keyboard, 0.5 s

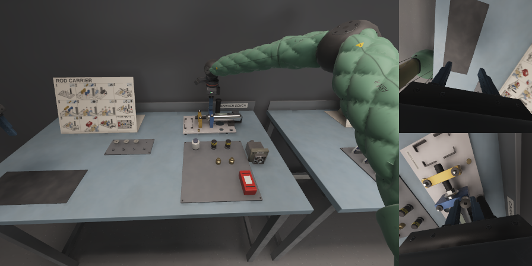R 68 434 808, 0 100 0, 8 0 100, 24. L -634 324 378, 0 100 0, -6 0 100, 62. Base. Head 0 38. Camera 539, 0 62 79, 100 0 0

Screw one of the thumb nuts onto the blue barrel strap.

R> e62 x24
